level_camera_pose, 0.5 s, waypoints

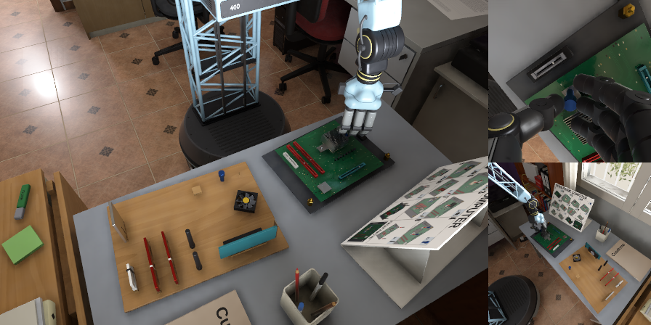R 316 731 704, 0 100 1, -9 1 -100, 13, tips 0 -18 175, 30 13 176, 0 18 178, -30 13 176. Camera 1552, -1 79 61, 100 1 0
R579683426500600501491501400013t500500500i500500500m500500500r500500500

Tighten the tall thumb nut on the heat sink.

R579683426500600500469500405000t500507497m500493497
